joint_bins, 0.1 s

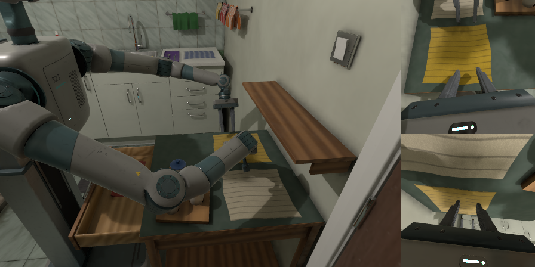R joints 57 14 -62 65 -94 60 -50, 721 75 808, 7 69 -72, -100 10 0, 50. L joints 67 42 -77 63 107 -68 -73, 723 279 807, 4 -53 -85, -100 -9 1, 50. Torso joints 709. Base. Camera 515 -711 1437, 5 84 -54, 100 -7 -2

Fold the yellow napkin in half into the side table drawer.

129 124 129 117 131 129 120 100 128 122 129 116 128 126 122 99 128 128 128 128
